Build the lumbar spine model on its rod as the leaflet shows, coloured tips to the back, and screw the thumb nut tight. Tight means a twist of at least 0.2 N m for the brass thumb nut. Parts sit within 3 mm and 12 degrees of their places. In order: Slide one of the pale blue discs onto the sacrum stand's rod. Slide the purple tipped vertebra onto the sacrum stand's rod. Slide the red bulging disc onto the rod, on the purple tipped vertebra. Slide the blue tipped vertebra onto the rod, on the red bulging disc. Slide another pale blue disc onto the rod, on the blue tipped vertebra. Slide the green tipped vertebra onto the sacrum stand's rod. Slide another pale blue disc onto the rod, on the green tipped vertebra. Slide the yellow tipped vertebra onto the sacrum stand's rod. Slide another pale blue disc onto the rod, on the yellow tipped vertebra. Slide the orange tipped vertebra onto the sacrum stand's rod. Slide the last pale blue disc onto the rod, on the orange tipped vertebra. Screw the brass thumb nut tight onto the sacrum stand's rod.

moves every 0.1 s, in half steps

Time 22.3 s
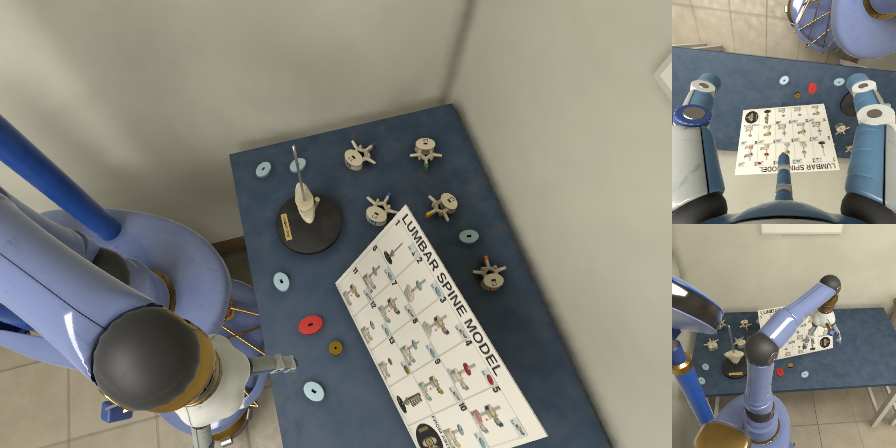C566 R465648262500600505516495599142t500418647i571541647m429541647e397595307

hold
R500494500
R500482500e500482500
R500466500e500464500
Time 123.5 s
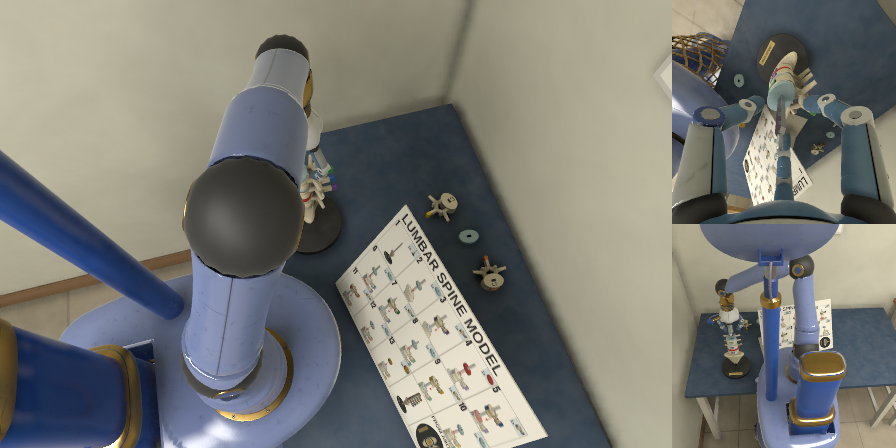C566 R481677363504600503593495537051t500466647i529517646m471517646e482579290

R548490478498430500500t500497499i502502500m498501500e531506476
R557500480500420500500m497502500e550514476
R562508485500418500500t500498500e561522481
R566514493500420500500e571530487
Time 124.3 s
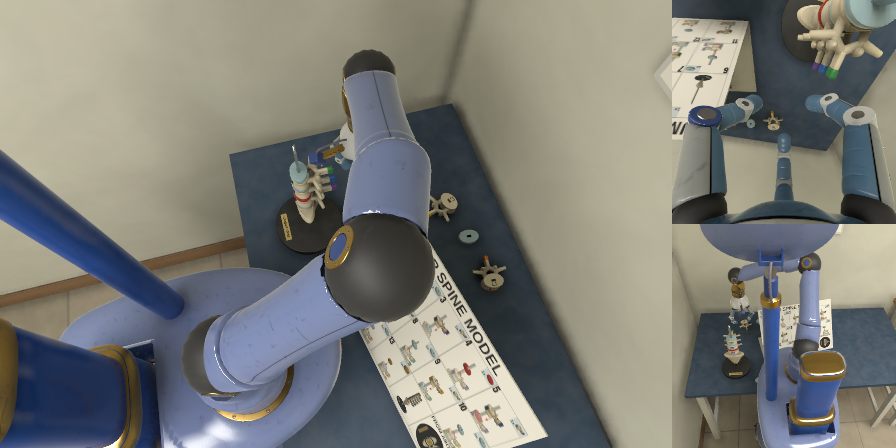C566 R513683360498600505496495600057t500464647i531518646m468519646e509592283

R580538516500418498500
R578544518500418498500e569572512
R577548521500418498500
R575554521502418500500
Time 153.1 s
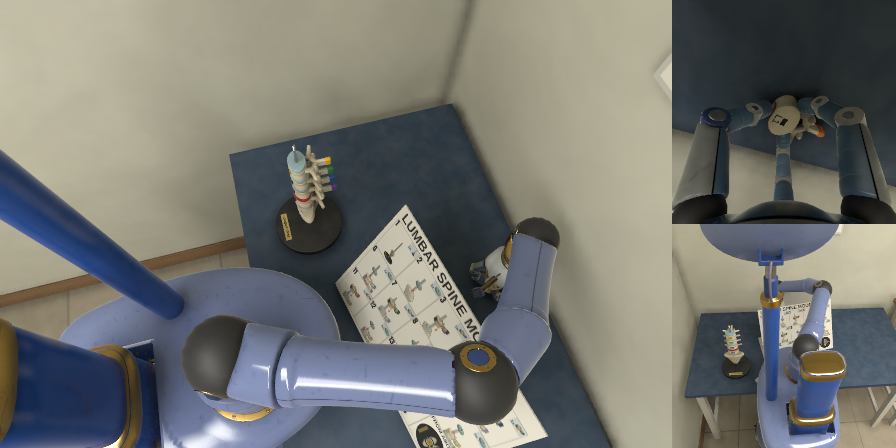C566 R583742324498600504486496599035t500477645i523512645m476512645e540644264

hold
Rt500502499
hold
hold
R500482500e498498492
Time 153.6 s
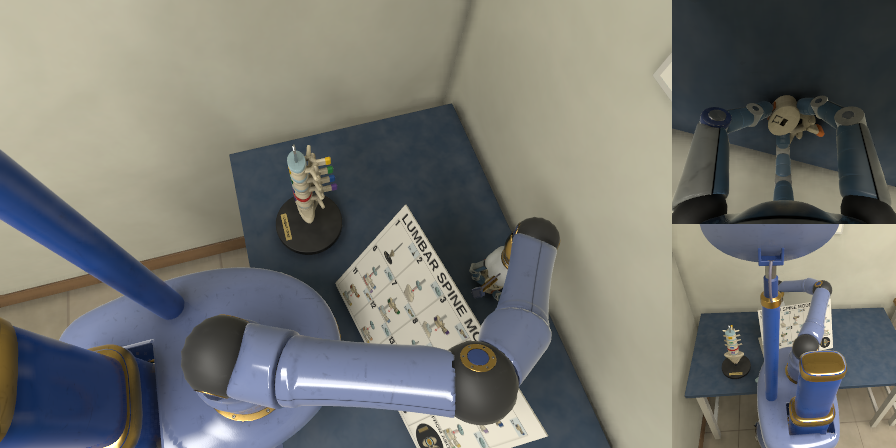C566 R583742324498600504486496599034t500477644i523511645m476512645e540644264

R498462500500502500500
R490438509500508500500
R480420521500516500500
R466408537500524500500
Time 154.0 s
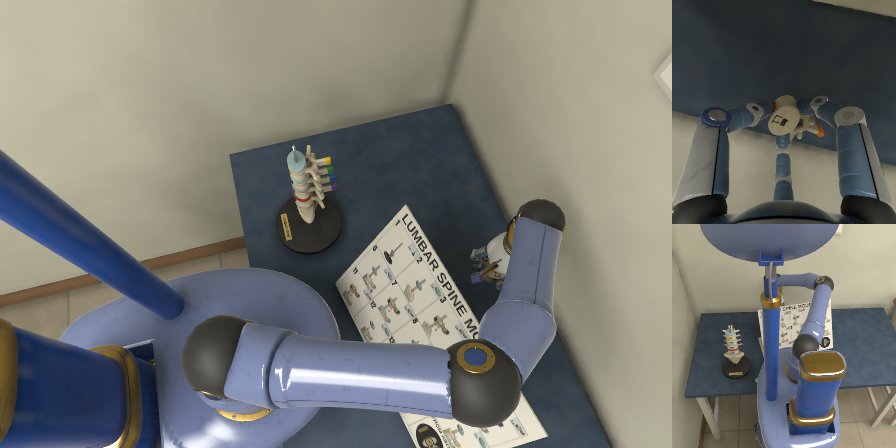C566 R580727327499600505495495600034t500477644i523511645m476512645e538637263

R454400548500532500500i491498497e482438519
R445404554500538502500
R441408555500538502500
R435410556500538502500
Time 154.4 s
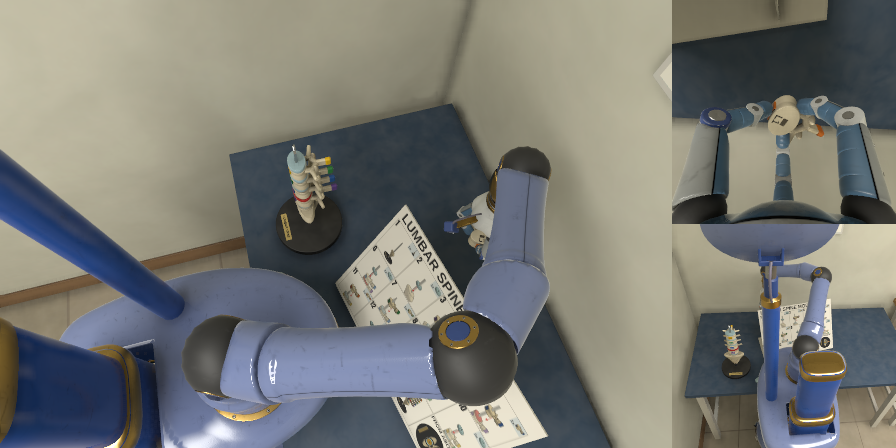C566 R567706338501600505522495597034t500477644i523511645m476512645e533622268

R430414553500538502500e472442529
R423414549500538502500e467444526
R418416546500538502500e463444525
R416418545500538502500e459444526
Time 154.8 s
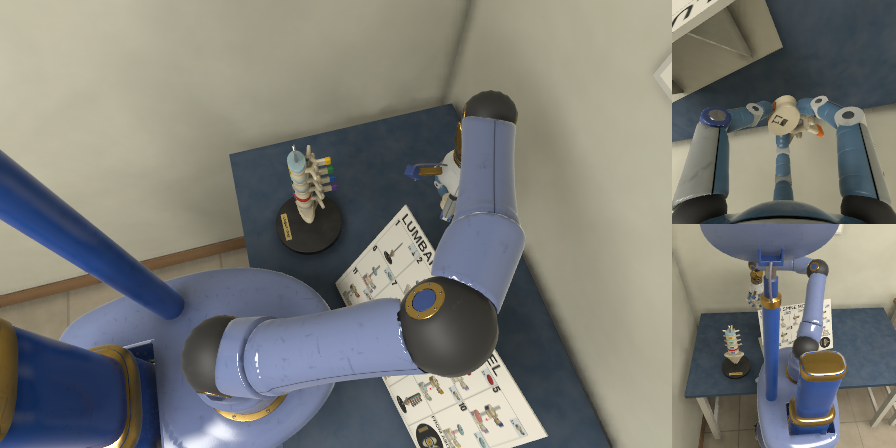C566 R550688349502600505549495587034t500477644i523511645m476512645e526609274

R411422542499538502500m509498497e455444525
R406424537500536502500e450446524
R403428533500536502500e445448519
R398432530500536502500e443450520
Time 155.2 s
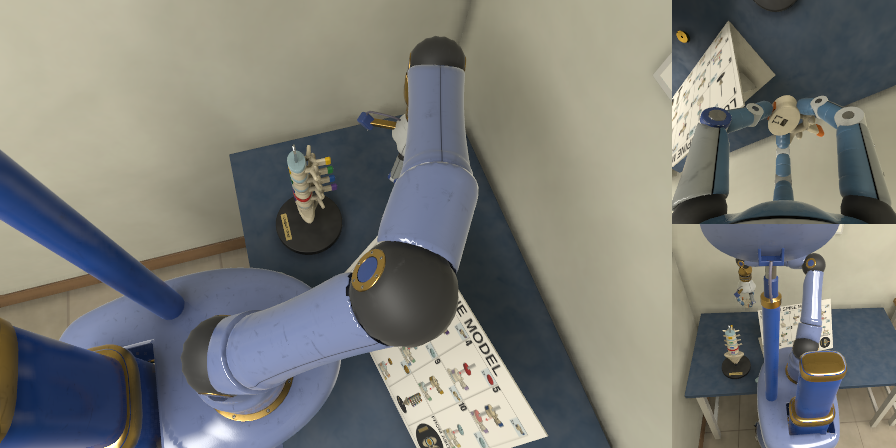C566 R528672357503600504571495570034t500477644i523511645m477512645e514596279

R396436529500534502500e441452518
R395440525500534502500e438456517
R394444521500536502500e436460517
R390446520500536502500e431462514
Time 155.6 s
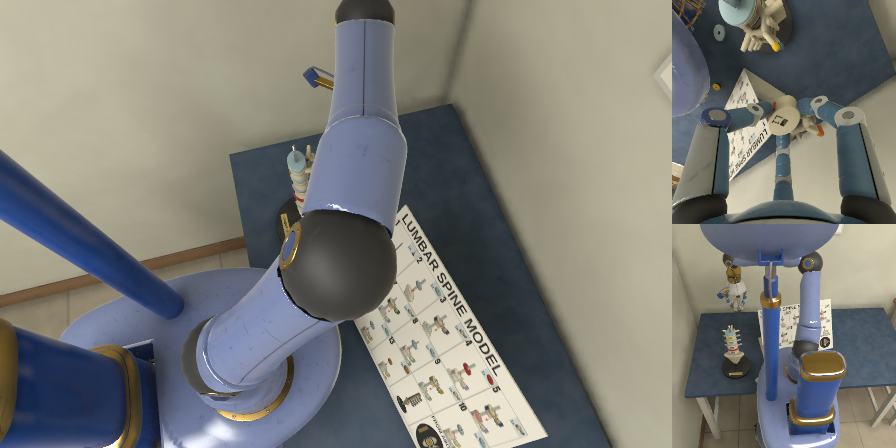C566 R505659362504600503587494549034t500477644i523511645m477512645e500586282

R391452516500534502500e433468514
R402460513500530502500
R418472509500524502500
R442490508500518502500t500501500
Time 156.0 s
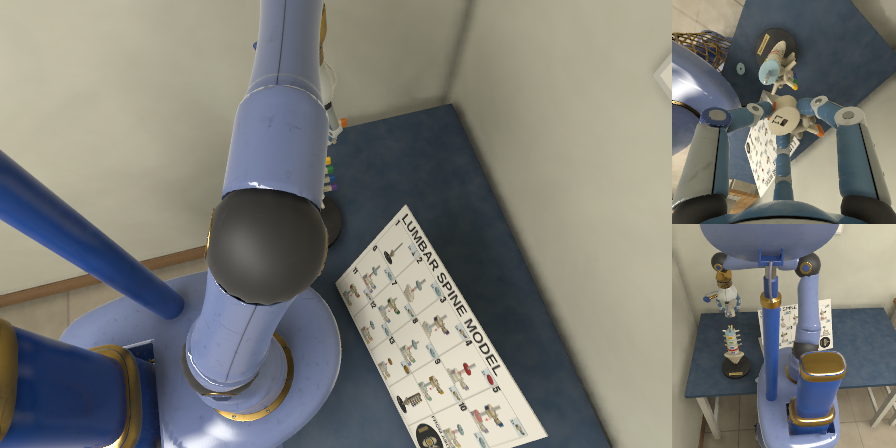C566 R485652365505600503595494530034t500477644i523511645m477512645e486580285

R466502504500510502500
R486504501499504502500
hold
R500500500
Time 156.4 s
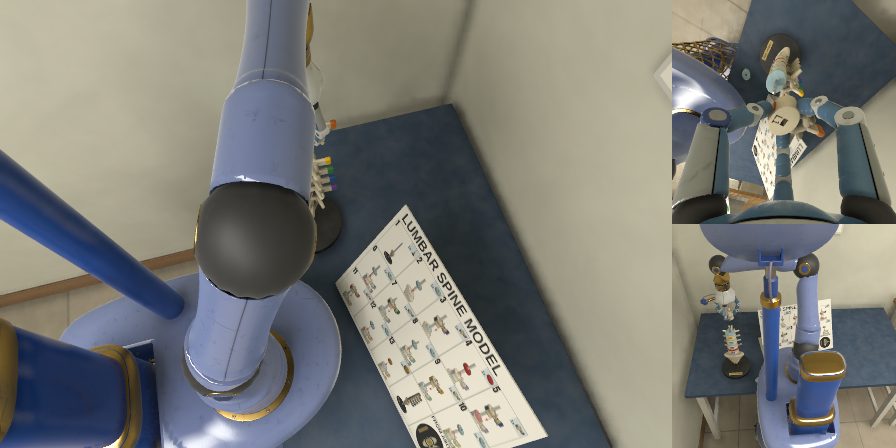C566 R482653365504600502596496526034t500477645i523511645m477512645e484579286

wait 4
R498500499
R494502499502502500500
R492506500
R491506498500502498500
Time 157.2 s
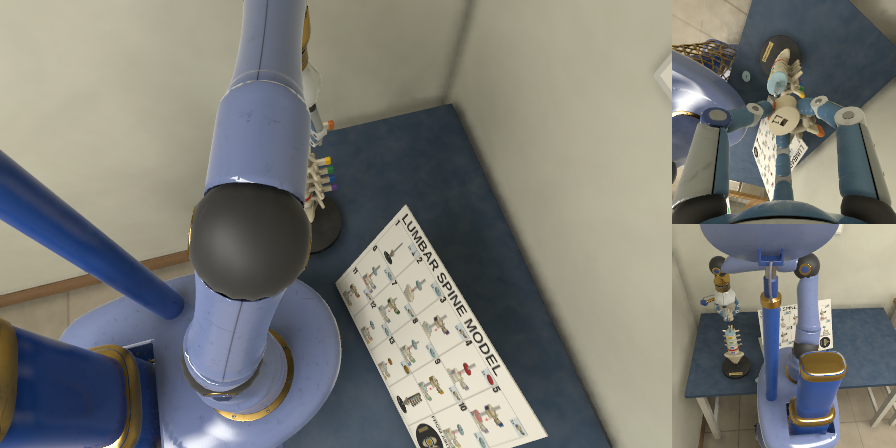C566 R481654365504600503597495526034t500477645i523511645m477512645e483579285

R491506498500504498500
R491506498
R491506498500502500500
R492506500500502500500
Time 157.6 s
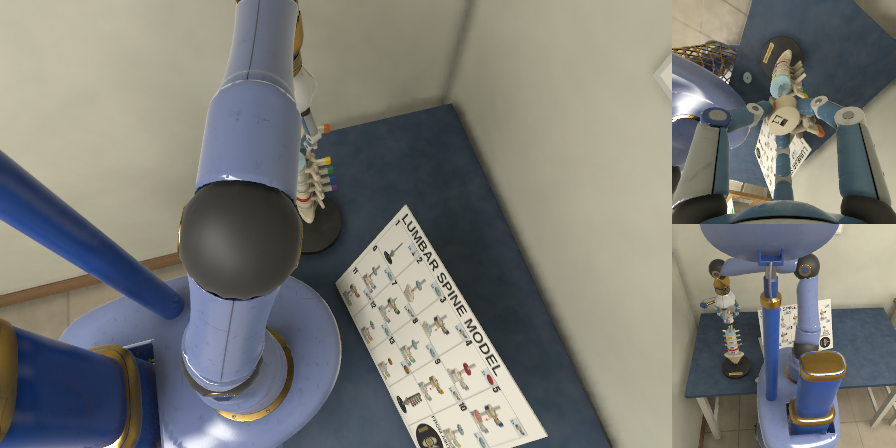C566 R479655365505600502597494524034t500477645i523511645m477512645e481578285

R494506499500502500500i490498497
R494506499
R496508499
R498510500
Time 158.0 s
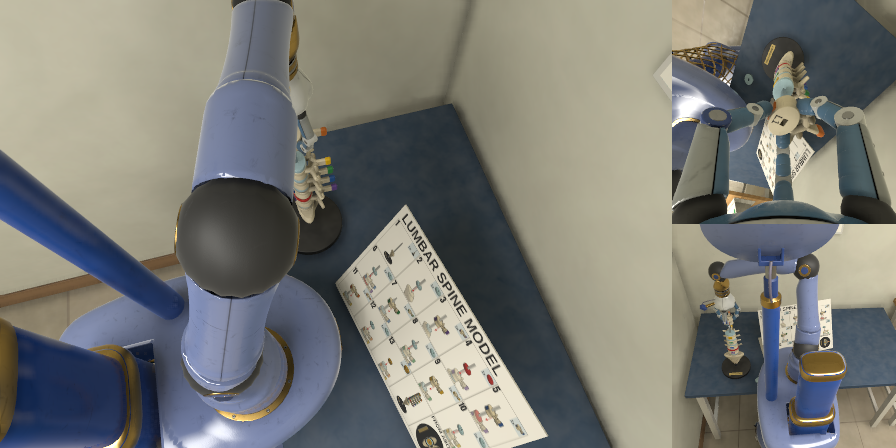C566 R478657365505600502597494523034t500477645i523511645m476512645e481578286

R498510500
R500508500
R500508500
R500510500
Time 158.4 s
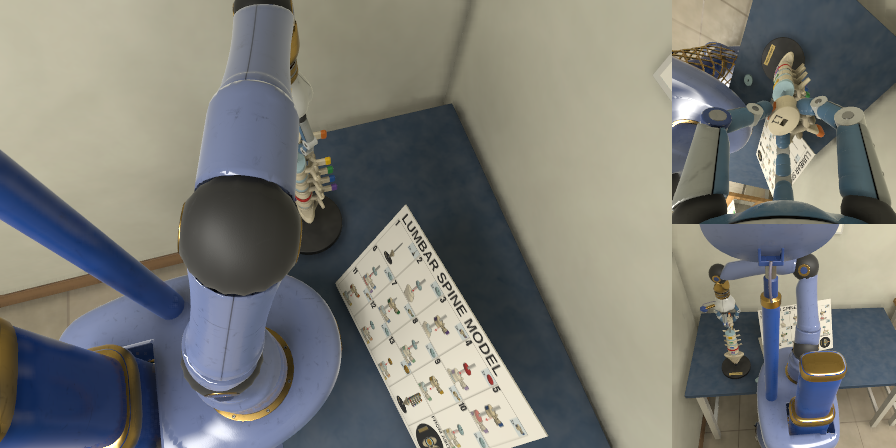C566 R477659365505600502597494523034t500477645i523511645m476512645e481578286

R500510500e507502503
R500508498500502500500e506502501
R500506498
hold
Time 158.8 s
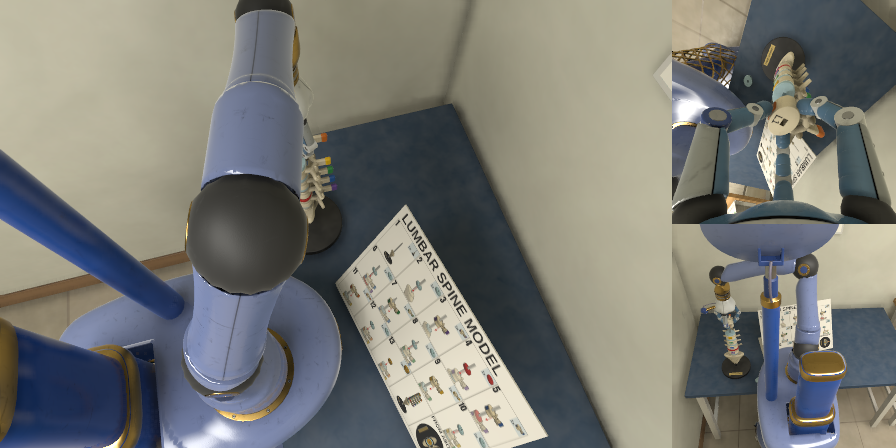C566 R477661365505600502597494522034t500477645i523512645m476512645e482579286

hold
hold
R500510500t500501500i492499498m508498498
R500520500t500500501i493499498m507499498
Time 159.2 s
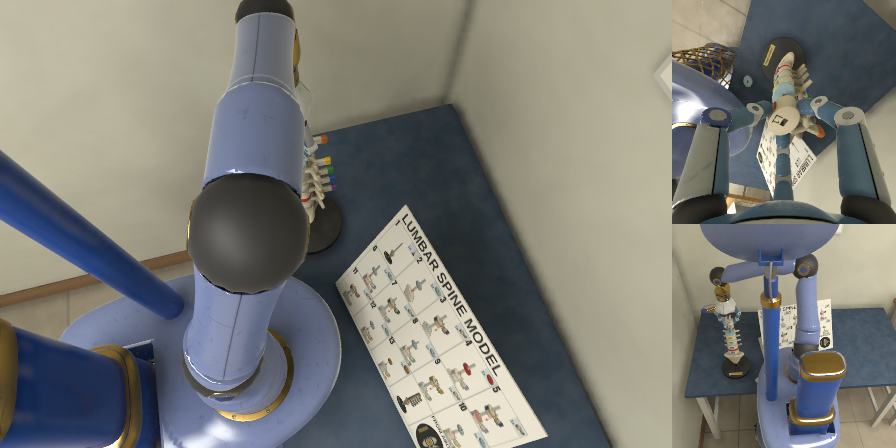C566 R477663365505600502597494522035t500477645i523512646m476512645e483579287

R500524500i493500498m506499498
R500522500t500499500i494500498
R500522500t500500499i495499498m505499498
R500524500
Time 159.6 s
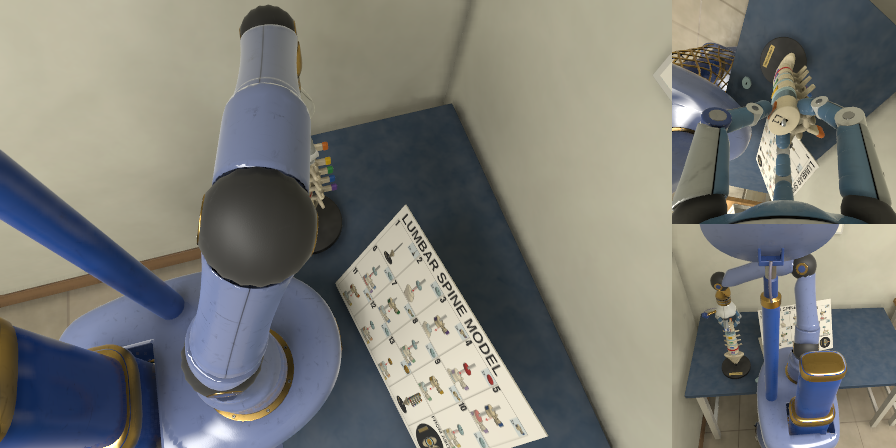C566 R477668365505600502597494522035t500476645i523512645m476512645e484580288

R500522500
R500520500i495499499m504499499
R500512498t500498501i498500500m502500500
Rt500494502i502503501m498503501
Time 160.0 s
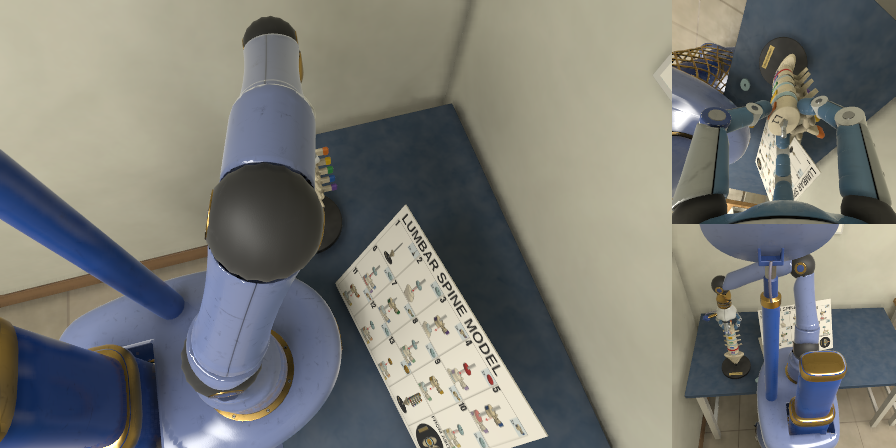C566 R477671365505600502597494522037t500475645i524512646m476512646e485580289

Rt500491502i505504501m496504501
R500500500i505504501m496504501
Ri504504501m496504501
Ri504504501m497504501
Rm497503501
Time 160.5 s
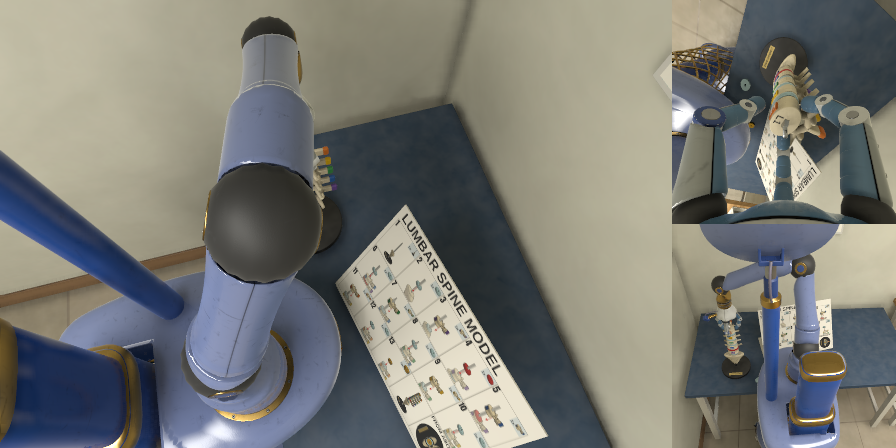C566 R477671365505600502597494522049t500467647i529515647m471516647e485580289

Ri503504501m497503501
R498500500i502504500
R496500499i502505500m498503500
R496500499
Rm500502500
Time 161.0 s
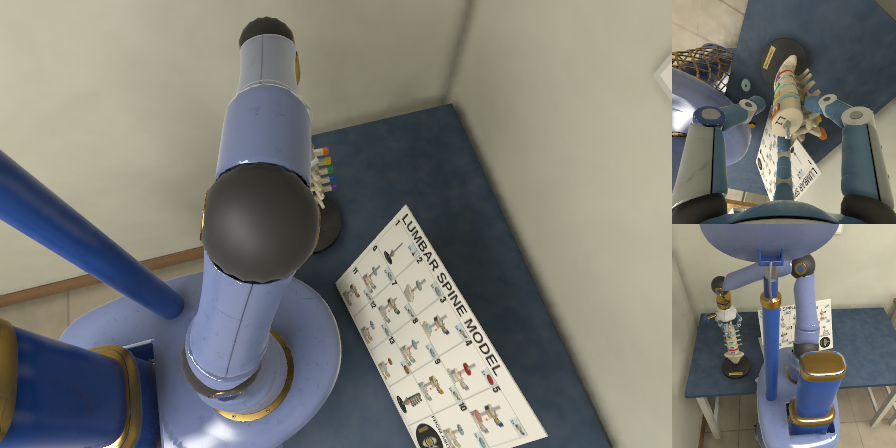C566 R476671365505600502597494522053t500467647i530519647m469518647e485580289

Ri500501500m501500500
Rm502499500
R500498500i499500500
R500486500i499499500m501499500
R500474500i499498500e496498493
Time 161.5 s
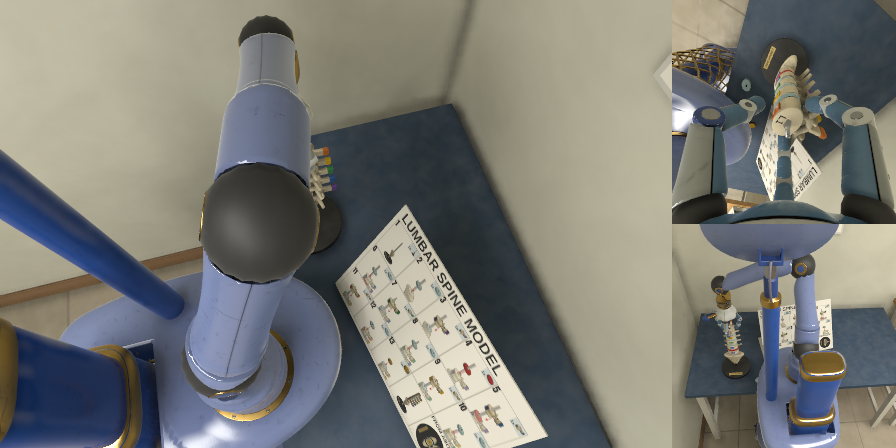C566 R476670365505600502597494522052t500467647i530519647m471517647e484580289

R500466500e496496491
R502466501500498500500t500497500i502500500m498501500e494496493
R502480501500496500500
R504498501500494500500
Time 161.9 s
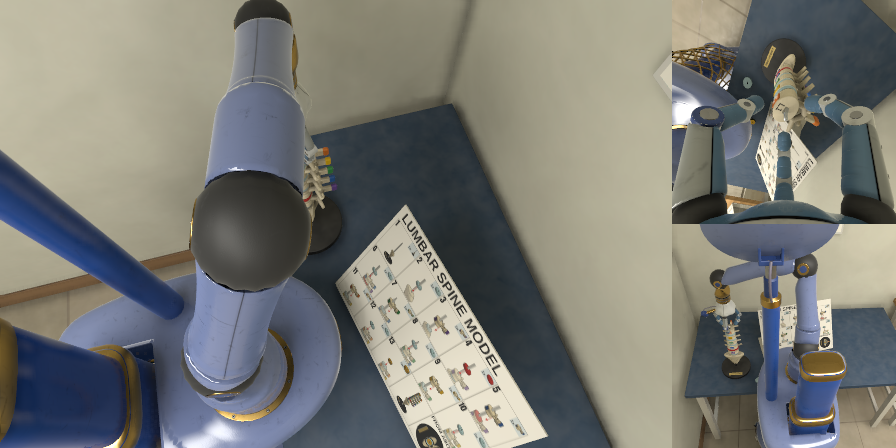C566 R477664365505600502597494523055t500465647i531518647m470518647e483579287

hold
hold
hold
B497499500
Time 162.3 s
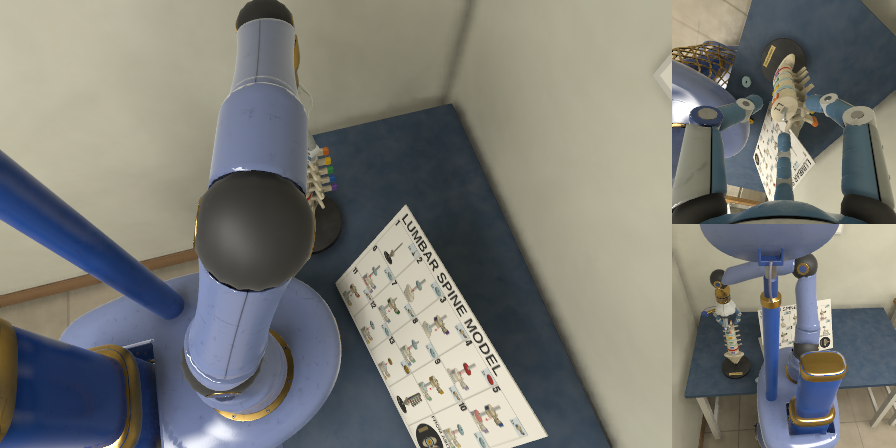C566 R477664365505600503597494525056t500464647i531518647m469518647e484579287

B487496500
B473493500
B460489500
B451487500
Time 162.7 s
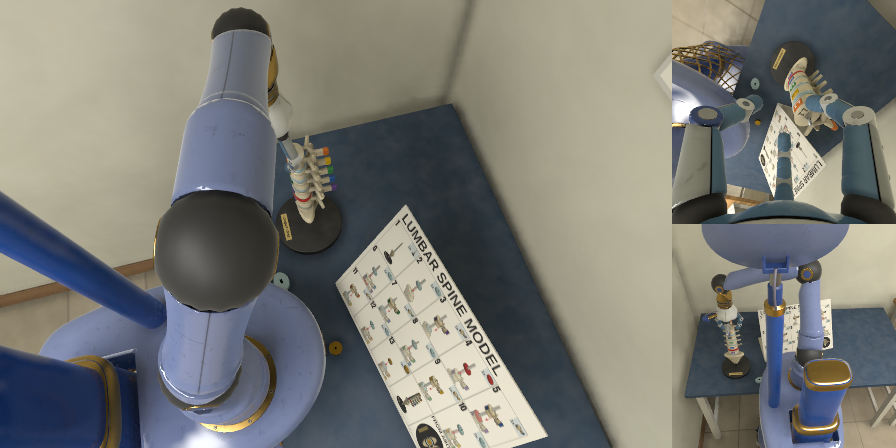C566 R467665360505600502597494525056t500464647i531518647m469518647e474579282

B446485500
B444485499
B446486499
B454487500
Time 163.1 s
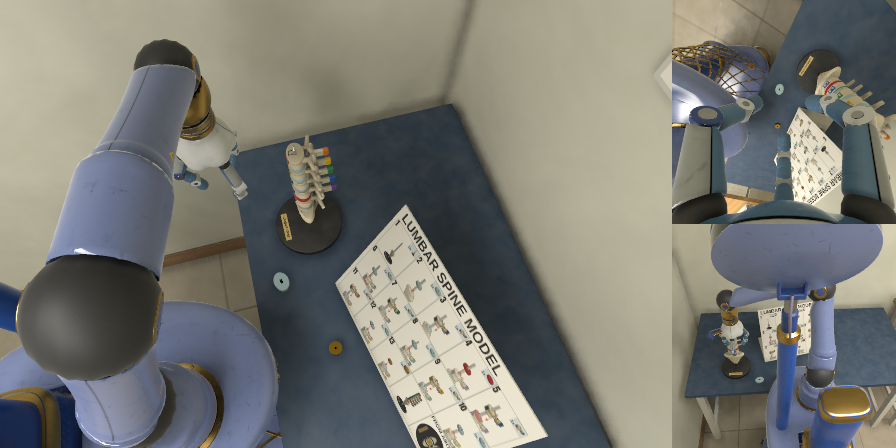C566 R446664347505600503597494525056t500464647i531518647m469518647e452579270

B464490500
R504500501 B476494500
hold
hold
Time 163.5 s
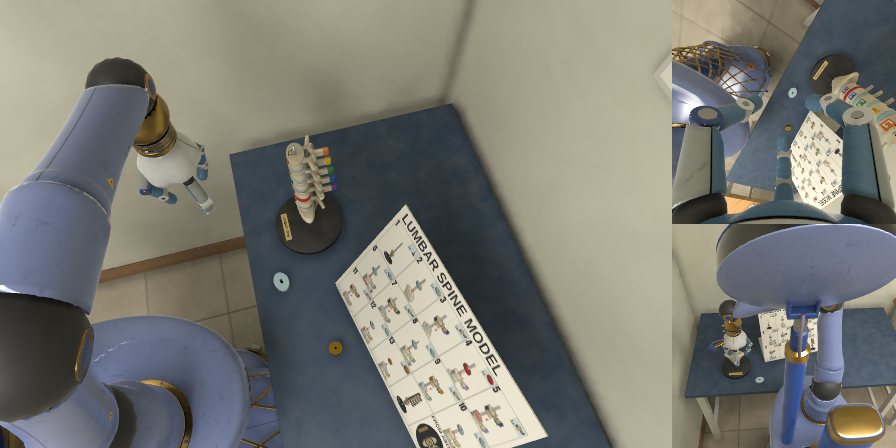C566 R436664342506600503597494525056t500464647i531518647m469518647e443579264

hold
hold
hold
hold
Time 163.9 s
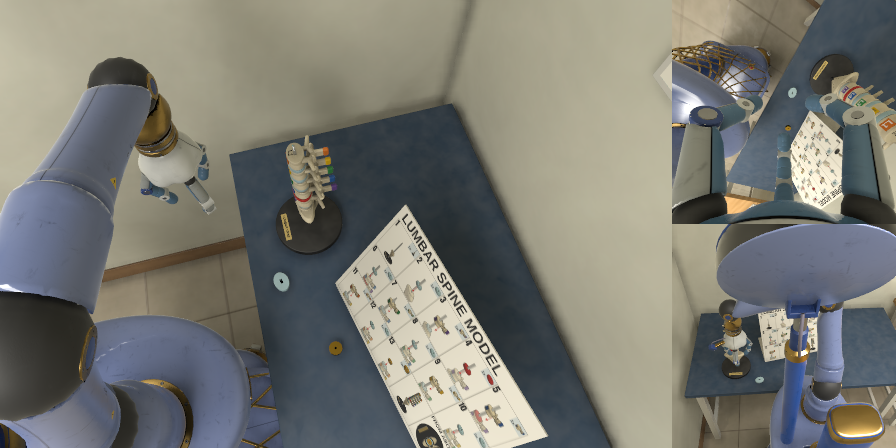C566 R436664342505600503597494525056t500464647i531518647m469518647e443579264

R506514499500498500500
R512532497500494500500
R523554493500492500500
R530572487500490500500
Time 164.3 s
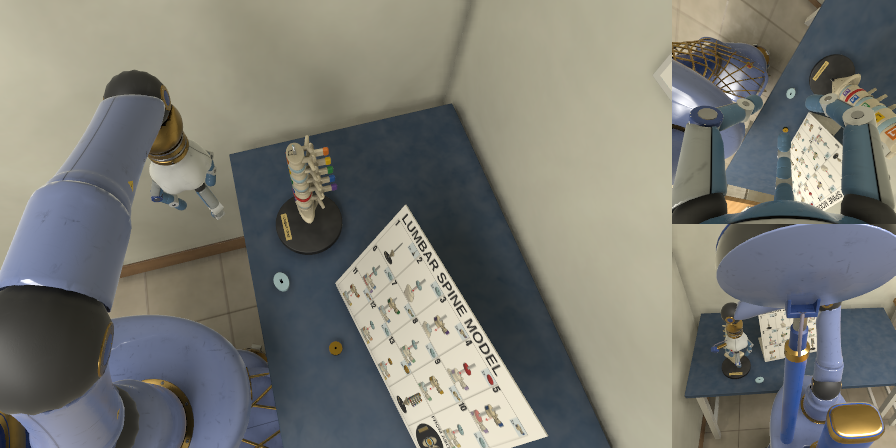C566 R439671341505600502596494528056t500464647i531518647m469518647e446581265

R537590481500488500500e547522509
R542600478500488502500e556528511
R543604475502486501500e553530514
R542604476502486500500e551532517
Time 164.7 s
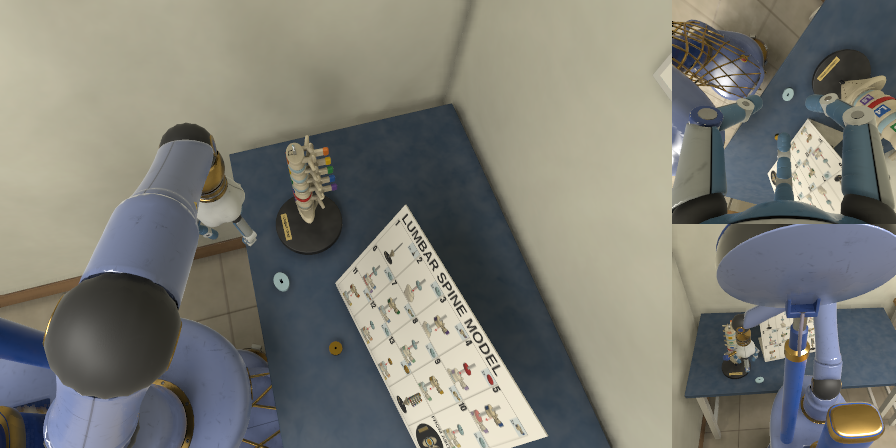C566 R448693337504600503593496538056t500464647i531518647m469518647e458587269

R542602476502486500500e553538522
R544604477502486500500e551542525
R544604477500486500500e550548527
R541604480500486498500e546552530
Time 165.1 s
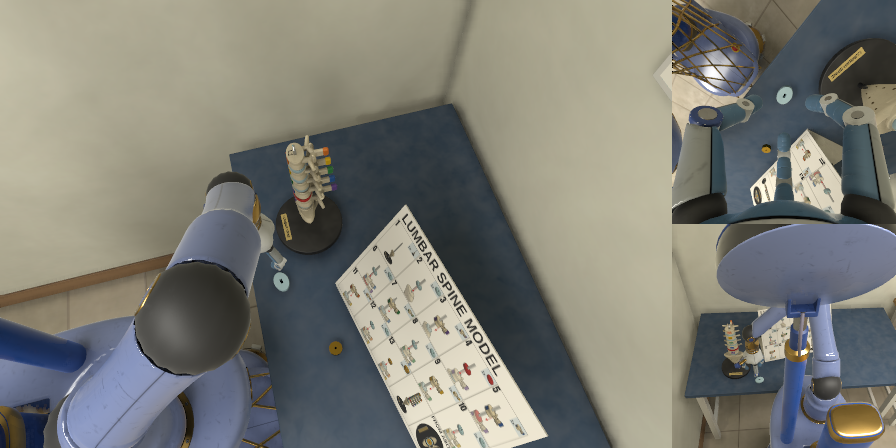C566 R457716332503600503588496547056t500464647i531518647m469518647e470597274

R533592484501490498500e538548530
R522578489501494498500
R513556493501496498500
R506536499
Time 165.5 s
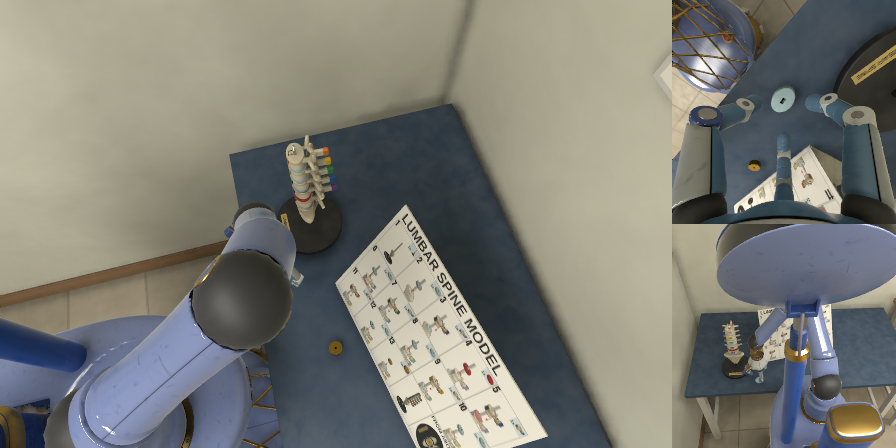C566 R462734329503600503585496553056t500464647i531518647m469518647e476606281

R502516500
hold
hold
hold
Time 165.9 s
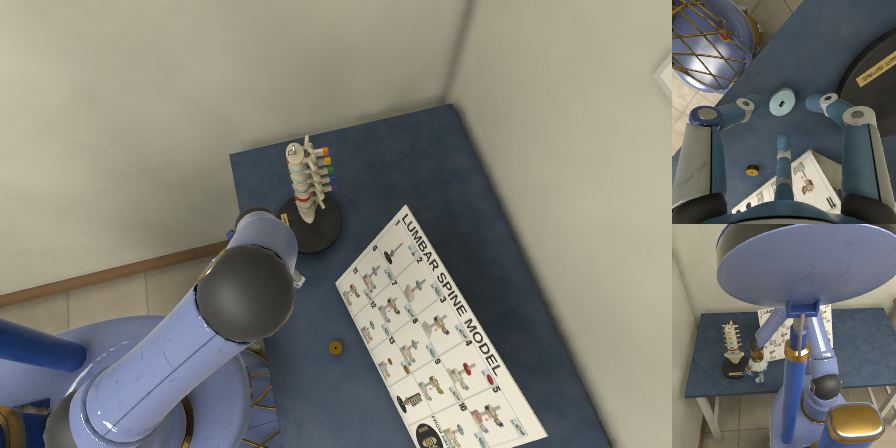C566 R463736329504600504585495553056t500464647i531518647m469518647e476607282

hold
R502512500500504500500
R503524497500508500500
R503530497500508500500
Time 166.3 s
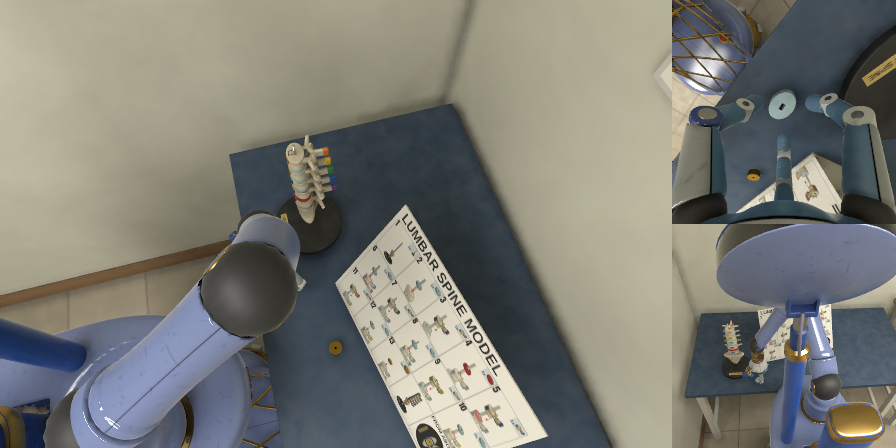C566 R463740329504600503587495549056t500464647i531518647m469518647e477608284

R501532498500506500500
R501528498500504500500
R502522500
R500512500
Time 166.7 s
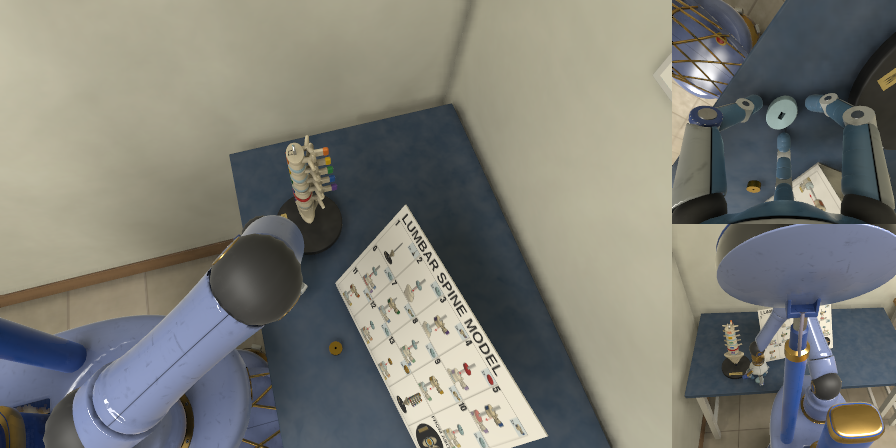C566 R463745329504600503588495547056t500464647i531518646m469518646e478612288

hold
Rt500506500i495497500m505497500
Rt500512500i490494500m510494500
Rt500513500i490494500
Rt500512500i490494500m510494500
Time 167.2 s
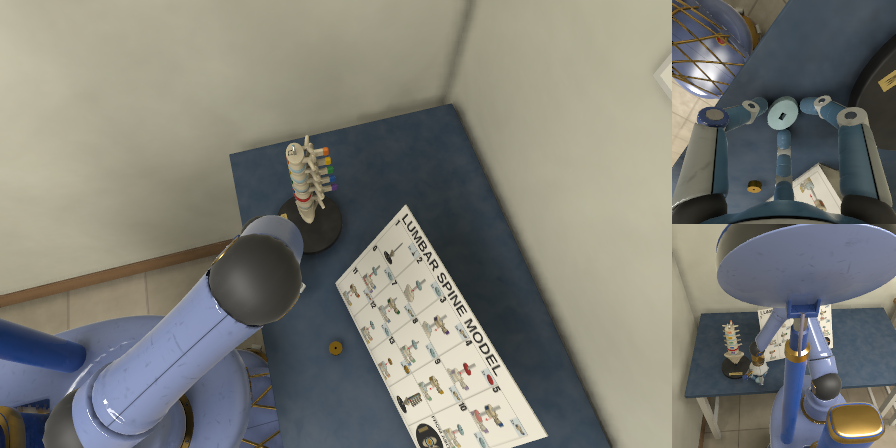C566 R463745328503600503588495547040t500472647i524514647m476514647e478612288

Rt500504499i496497499m504497499
Rt500507497i493496497m507495497
Rt500509496i490494495m511494495
R502496500m510495495
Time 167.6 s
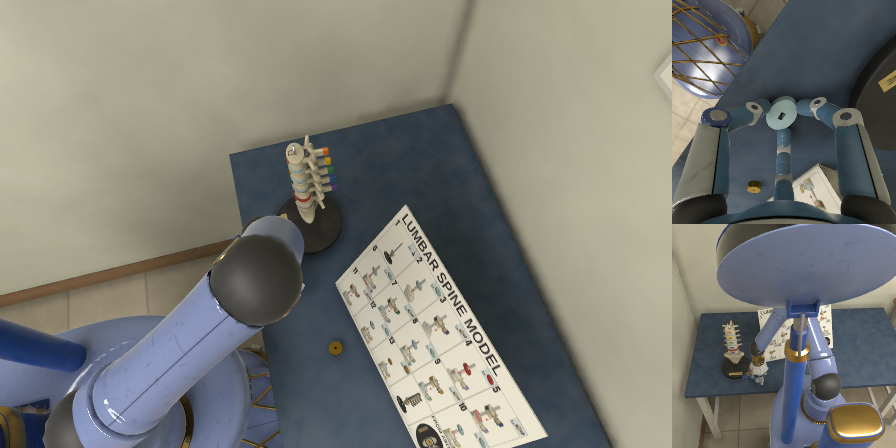C566 R463745328503600503588496547034t500474647i521512646m478512646e478612288

R502478500m509495496e500488484
R502450500
R502422501500502500500
R505400505500504500500
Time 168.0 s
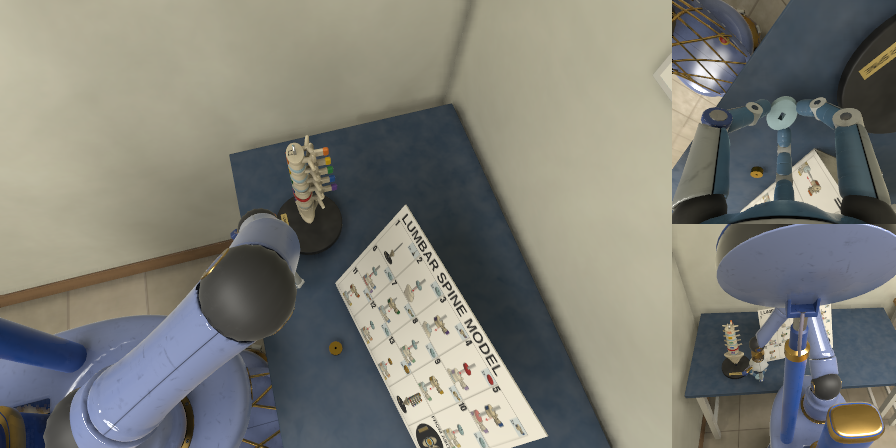C566 R464735329504600503588495547034t500474647i521512646m479513646e476606281

R511384510500504500500e474444434
R513380511500506502500e472450435
R515378511499508502500e466454442
R516378515498508500500m508493496e462460453
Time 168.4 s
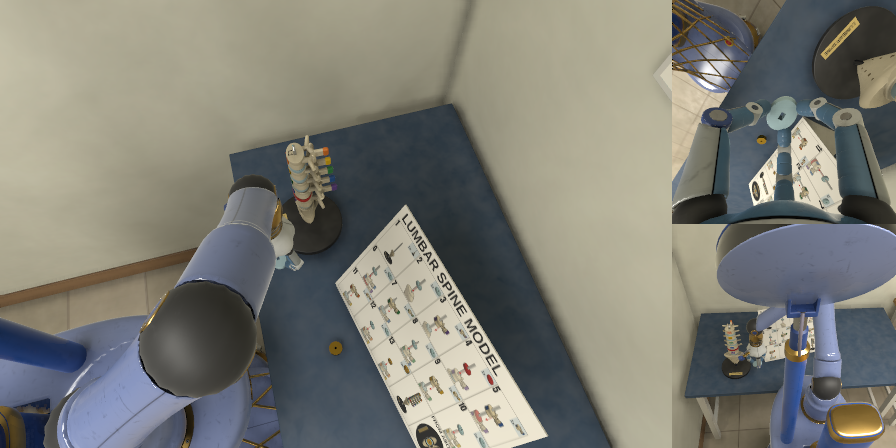C566 R466708331504600504590495542034t500474647i521512646m479513646e469594268

R517380519498508500500e465468465
R518380524499508502500e470474476
R521384530499508502500e477482489
R526386541500508500500e487492505
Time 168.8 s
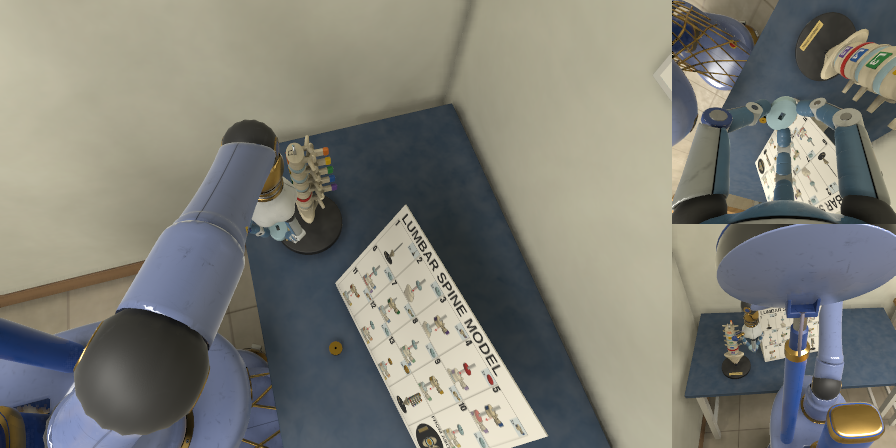C566 R470682336504600503593495537034t500474647i521512646m479512646e462588262

R529392553500508500500
R530402567498508500500
R533412579498510500500
R532428583500510500500i493493496
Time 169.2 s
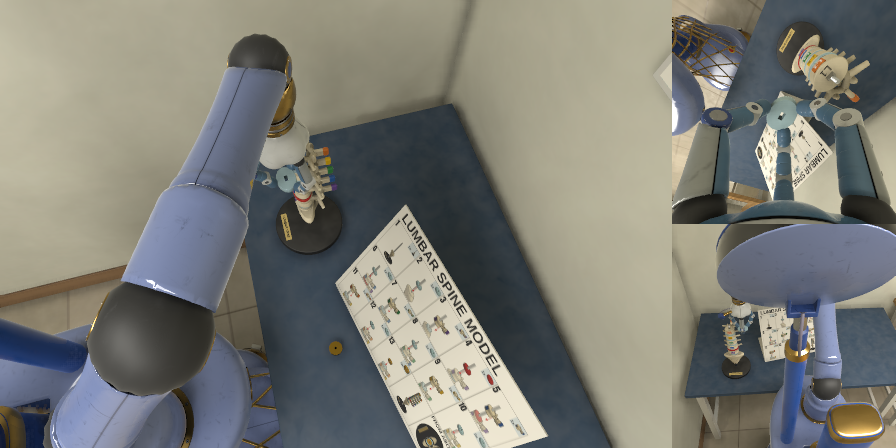C566 R477660350504600502595496531034t500474647i521513646m479512646e463590271

R530450581500508500500
R524474566
R515500544501502498500
R507508521501502498500
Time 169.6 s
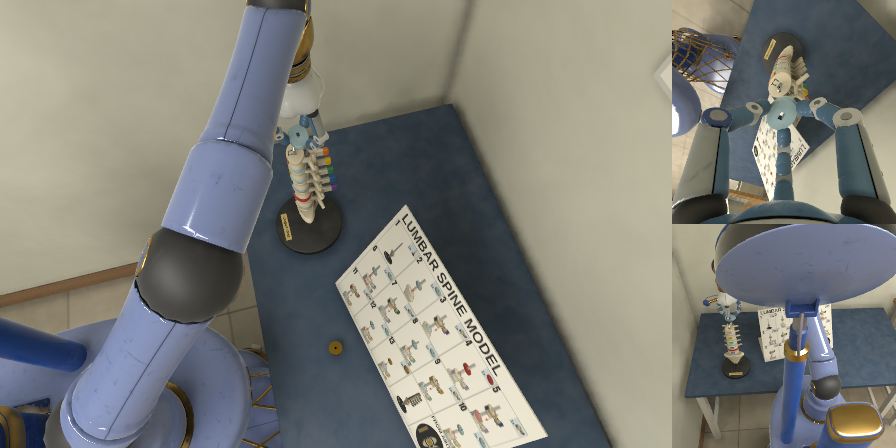C566 R482654364504600502596496527034t500474647i521512646m479512646e465598286

R502504508
hold
R500500500
Ri493494497m507494497
hold
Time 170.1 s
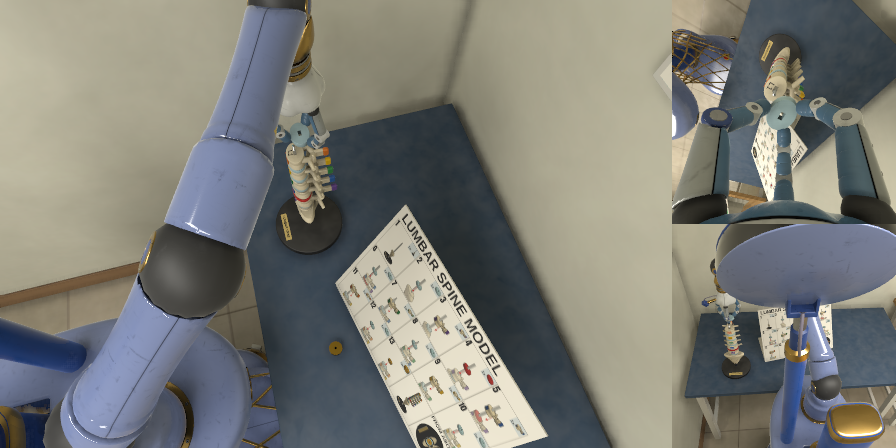C566 R482655365504600502596495526034t500474647i521512646m479512646e465599287

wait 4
R500498500
hold
hold
hold
R496502499500502500500
R491506498500504500500e505500495
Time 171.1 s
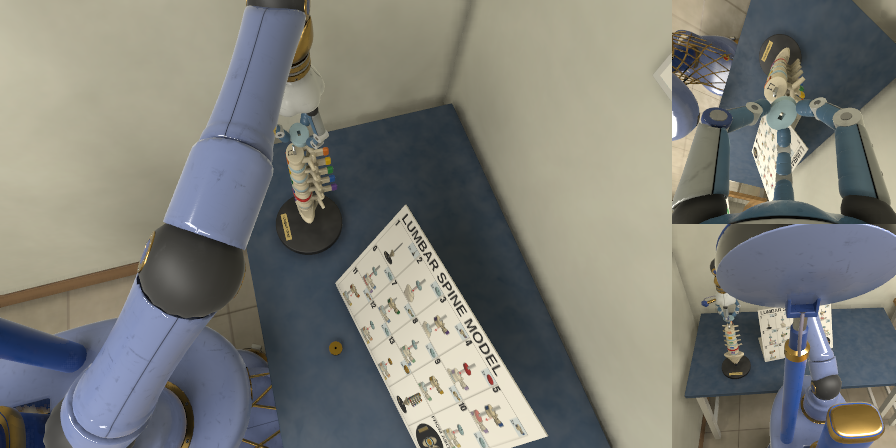C566 R481655365504600502597495525034t500474647i521512646m479512646e465598286

R491508498500506500500
R492508500
R490506500500504500500
R490506500500504500500
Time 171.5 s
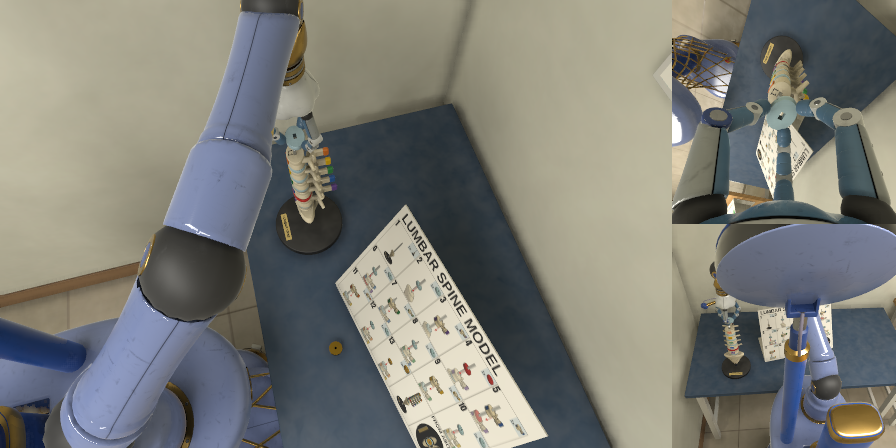C566 R479657365505600502597495522034t500474647i521512646m479512646e465598286

R494506499500504500500t500510496i494493497m506493497
R494508499500504502500
R496510499
R498510499500502500500
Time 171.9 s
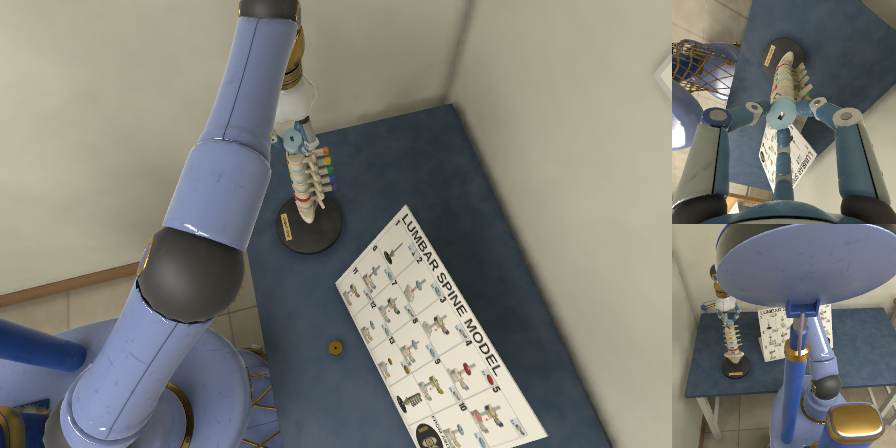C566 R478659365504600502598496520034t500474647i521512646m479512646e465598285

R500510500
R500510500
R500512498
R500510498
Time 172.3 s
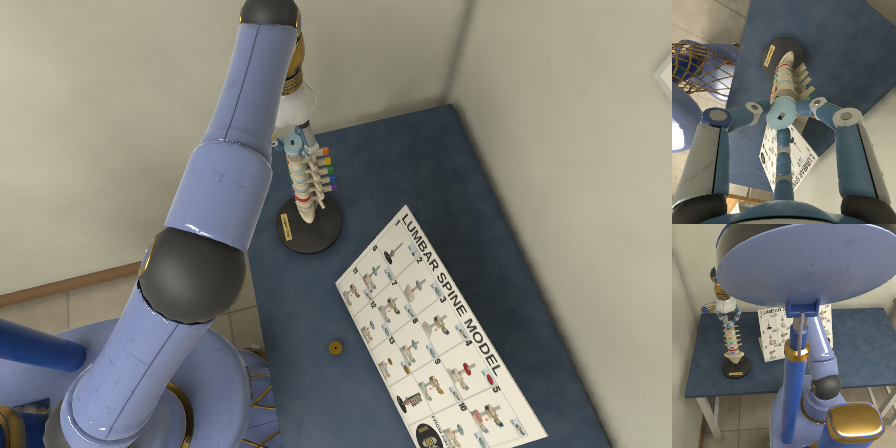C566 R478662365504600502598496519034t500474647i521512646m479512646e466598285

R500508500
R500510500
hold
hold
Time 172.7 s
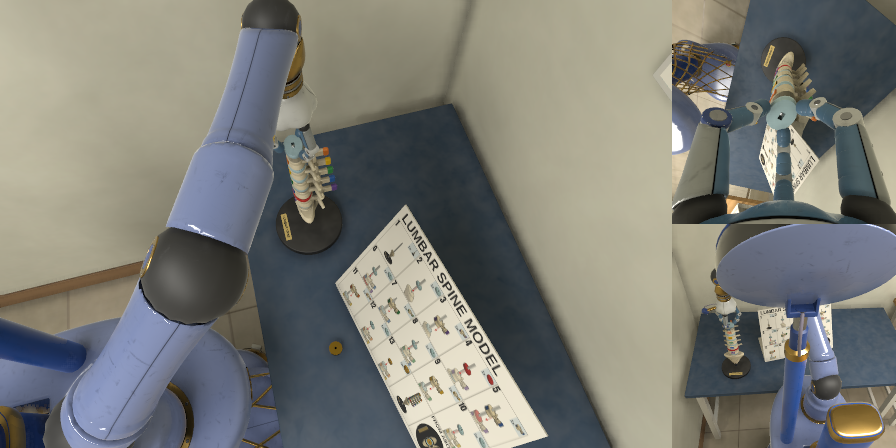C566 R478663365504600502598496519034t500474647i521512646m479512646e466598285

hold
R500506500t500509497i495494498m505494498
R500514500t500508497i496494498m504495498
R500518500i497495498m503495498
R500516500t500506498i498496499m503496499
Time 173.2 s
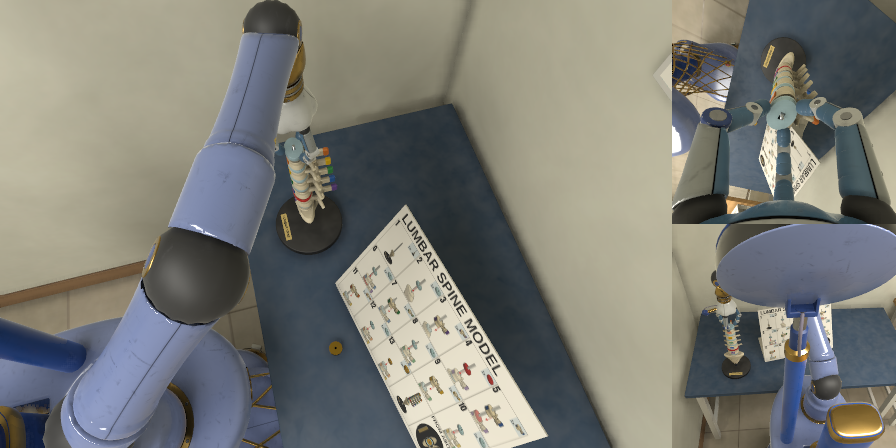C566 R478666365504600502598496519034t500474647i522512646m478512646e466599285

Rt500502500i499499500m501499500
Rt500499500i500501500m499500500
Rt500499500i501501500m499500500
Rt500498500i502501500m498501500
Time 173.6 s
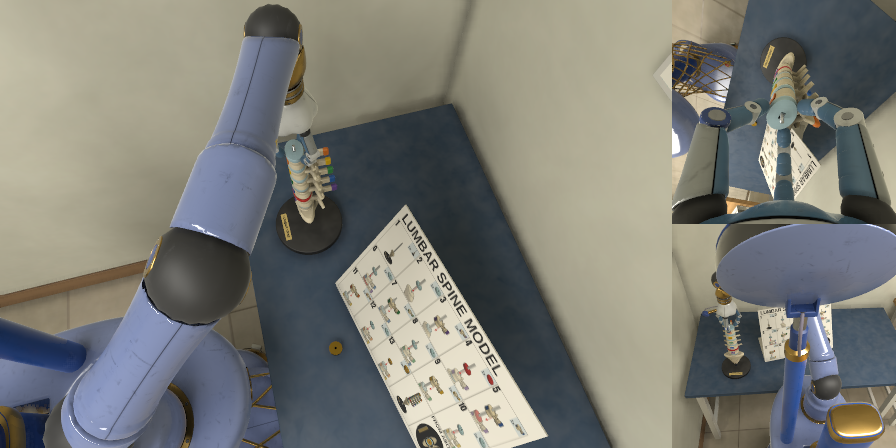C566 R478667365504600502598496519038t500472647i523513646m477513646e467599285

Rt500498500m498501500
Rt500496500i504502500m496502500
hold
Ri503502500m497502500
